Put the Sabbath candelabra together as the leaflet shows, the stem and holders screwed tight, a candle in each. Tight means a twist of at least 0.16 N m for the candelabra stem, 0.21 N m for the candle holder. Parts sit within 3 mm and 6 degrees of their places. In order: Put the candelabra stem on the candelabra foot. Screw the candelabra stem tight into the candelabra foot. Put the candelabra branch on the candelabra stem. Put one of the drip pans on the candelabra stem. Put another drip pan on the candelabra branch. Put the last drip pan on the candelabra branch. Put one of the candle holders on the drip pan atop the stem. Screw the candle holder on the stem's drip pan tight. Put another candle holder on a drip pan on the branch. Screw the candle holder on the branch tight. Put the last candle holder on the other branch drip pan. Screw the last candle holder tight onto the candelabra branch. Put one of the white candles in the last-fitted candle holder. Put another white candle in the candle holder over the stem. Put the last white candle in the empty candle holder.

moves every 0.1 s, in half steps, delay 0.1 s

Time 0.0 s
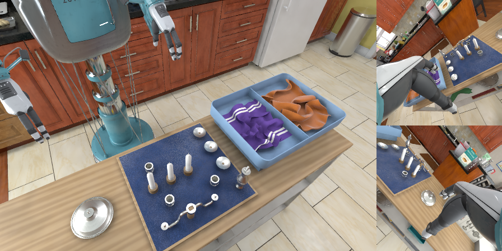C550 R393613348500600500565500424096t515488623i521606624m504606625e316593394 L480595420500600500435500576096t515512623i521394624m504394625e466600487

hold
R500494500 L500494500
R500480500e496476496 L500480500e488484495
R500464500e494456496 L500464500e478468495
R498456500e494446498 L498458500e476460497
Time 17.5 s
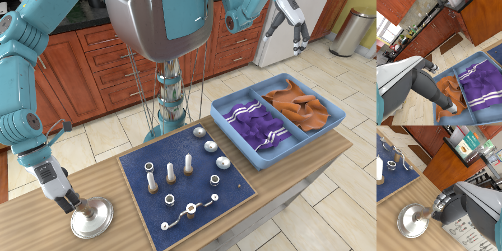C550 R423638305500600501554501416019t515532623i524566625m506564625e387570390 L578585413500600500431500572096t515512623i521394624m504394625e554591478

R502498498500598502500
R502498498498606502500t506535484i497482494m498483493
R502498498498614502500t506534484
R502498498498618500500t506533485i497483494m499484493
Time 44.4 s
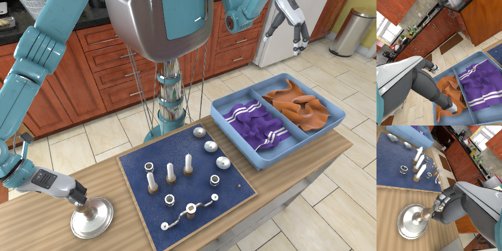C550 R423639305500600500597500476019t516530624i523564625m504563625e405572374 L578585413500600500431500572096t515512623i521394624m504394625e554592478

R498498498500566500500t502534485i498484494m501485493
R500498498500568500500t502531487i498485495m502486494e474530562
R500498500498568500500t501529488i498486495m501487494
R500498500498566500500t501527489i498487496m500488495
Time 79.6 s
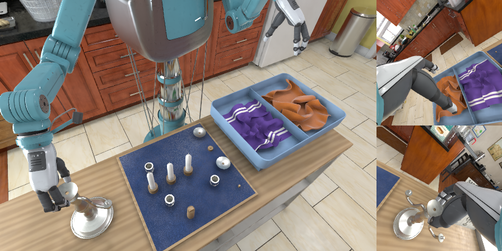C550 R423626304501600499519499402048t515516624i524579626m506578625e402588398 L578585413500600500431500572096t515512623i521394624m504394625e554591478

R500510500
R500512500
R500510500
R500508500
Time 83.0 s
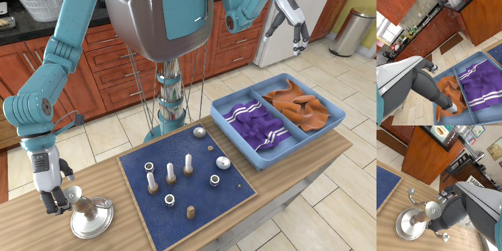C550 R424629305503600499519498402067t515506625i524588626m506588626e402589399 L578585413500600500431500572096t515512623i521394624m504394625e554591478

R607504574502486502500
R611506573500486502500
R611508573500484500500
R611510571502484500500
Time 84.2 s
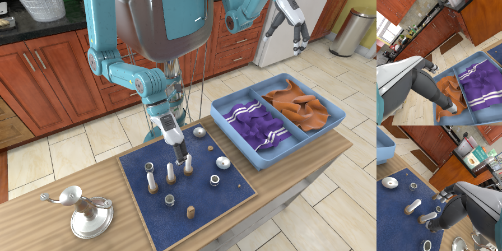C550 R490636342500600500548500412067t515506625i524588626m506588626e429602412 L578585413500600500431500572096t515512623i521394624m504394625e554592478

R622548527500484500500e551492453
R618548523500484498500e559488454
R614546523502484498500e561482452
R604544524502486498500e561478452
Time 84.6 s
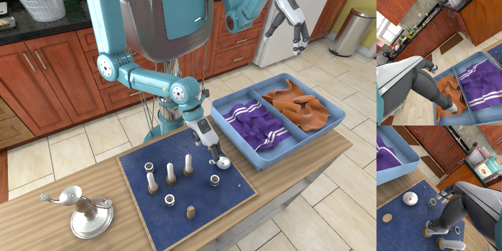C550 R519647348499600500559500419067t515506625i524588626m506588626e441601404 L578585413500600500431500572096t515512623i521394624m504394625e554592478

R571542516500492498500e546482463
R537540508500496498500e525488476
R510526501
hold
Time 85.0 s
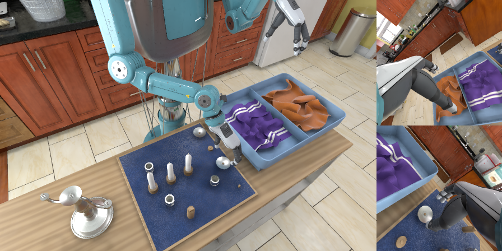C550 R534655352499600500564500423067t515506625i524588626m506588626e451597396 L578586413500600500431500572096t515512623i521394624m504394625e554592478

hold
R500500500
hold
hold
R500518500500498500500
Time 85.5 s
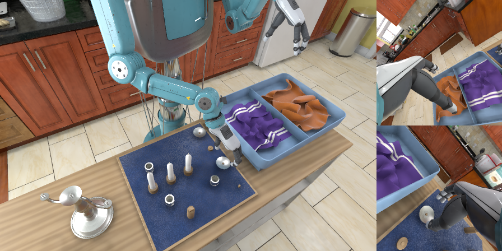C550 R535657352500600500565500424067t515506625i524588626m506588626e451597396 L578585413500600500431500572096t515512623i521394624m504394625e554592478

R500536498t500502500m500498500
R500546498t500504500
R498546500t501516499i499494500m500492499
R498540502t500501500i500498500m500499500
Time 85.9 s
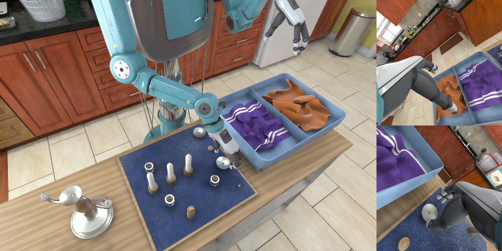C550 R535663352500600500565500424065t515507625i524588626m506587626e453597396 L578585413500600500431500572096t515512623i521394624m504394625e554592478

R500530502t500497500
hold
R500504500
R500500500
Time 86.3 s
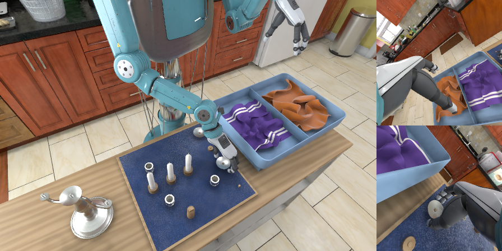C550 R535670352500600500565500424061t515509625i524586626m506585626e455597397 L578585413500600500431500572096t515512623i521394624m504394625e554592478

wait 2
Rt500505500i500496500m500494500
Rt500511500i500491500m500489500
Ri500490500m500493500
Rt500503500i500496500m500494500
Rt500499499i500499499m500498499
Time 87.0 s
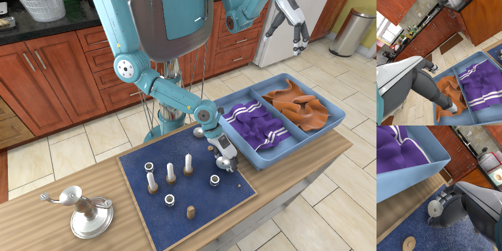C550 R535670352500600500565500424048t515515625i524578626m506578626e455597397 L578585413500600500431500572096t515512623i521394624m504394625e554592478

Rt500503499i500498499m500496499
Rt500506499i500497499
hold
Ri499497500
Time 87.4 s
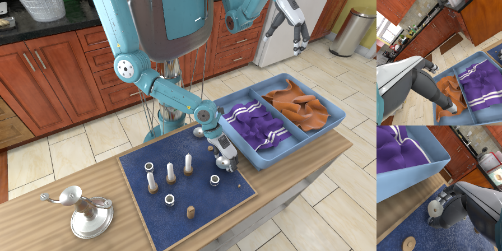C550 R535670352500600500565500424048t515515624i524577625m506577625e455597397 L578585413500600500431500572096t515512623i521394624m504394625e554592478

hold
hold
R500476500
R500450498500502500500
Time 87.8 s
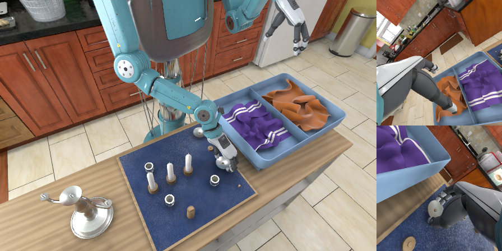C550 R535670352500600500565500424047t515515624i524577625m506577625e455597397 L578585413500600500431500572096t515512623i521394624m504394625e554592478

R500420498500504500500
R496400498500504500500
R476390493500508502500
R449394483500512502500e450496477
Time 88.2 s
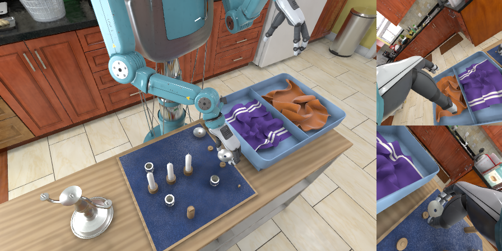C550 R535654352501600500564499423047t515515624i523576625m506577625e451597396 L578585413500600500431500572096t515512623i521394624m504394625e554592478

R420418471502516500500
R397444460502518500500
R385462457500520502500
R381470455500520502500
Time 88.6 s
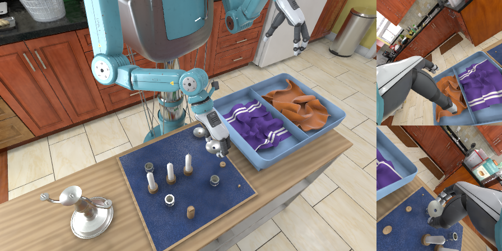C550 R519636346501600500555500417047t515515624i523576625m506577625e437596392 L578585413500600500431500572096t515512623i521394624m504394625e554592478

R381474457500520502500
R379476459500520500500
R379480461500520500500
R379480459500520502500
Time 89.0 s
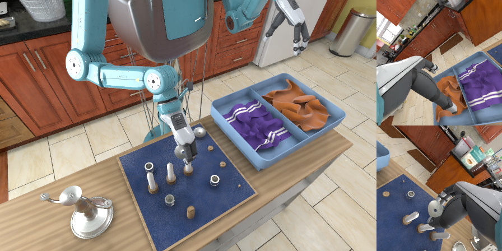C550 R494630337500600500542500409047t515515624i523576625m506577625e419593392 L578585413500600500431500572096t515512623i521394624m504394625e554592478

R379482461500520502500
R380484463500518500500
R380488463500518500500
R378490464500520502500
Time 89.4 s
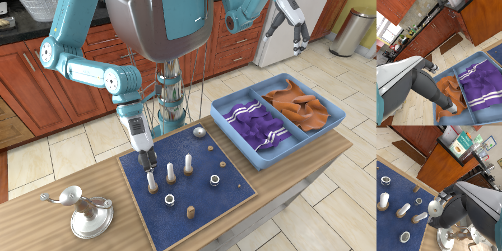C550 R468627329500600500529500404047t515515624i523576625m506577625e401586395 L578585413500600500431500572096t515512623i521394624m504394625e554592478

R377492462500520502500e443460520
R377492460500520502500
R377496458500520500500
R377498460500518500500
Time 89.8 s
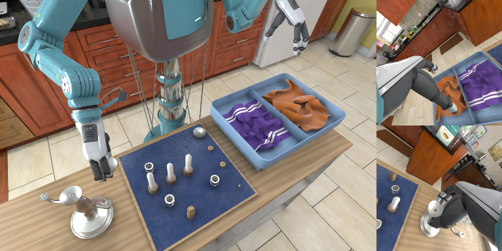C550 R443625321500600500515500401047t515515624i523576625m506577625e389578399 L578585413500600500431500572096t515512623i521394624m504394625e554591478

R377500460500518502500
R379500461500520502500
R385502463500520502500
R396506466498518500500
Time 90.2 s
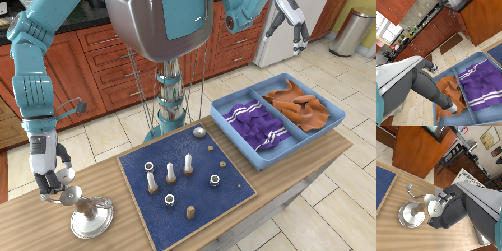C550 R417624312500600500502500400047t515515624i523576625m506577625e384573402 L578585413500600500431500572096t515512623i521394624m504394625e554592478

R430520476498512500500
R467532488500506502500
R492526497500502502500
hold
